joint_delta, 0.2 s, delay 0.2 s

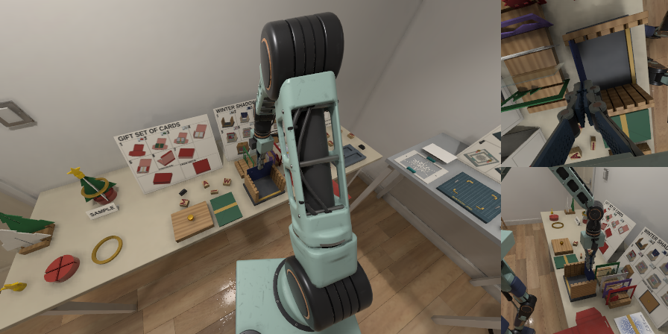R joints -15 35 -11 104 9 43 67, 517 63 141, 0 0 -100, -92 -39 0, 1. Torso joints 405. Base. Camera -2 131 737, 65 -3 -76, -5 -100 0

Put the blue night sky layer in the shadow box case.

R502514502504504480497499 B500500500
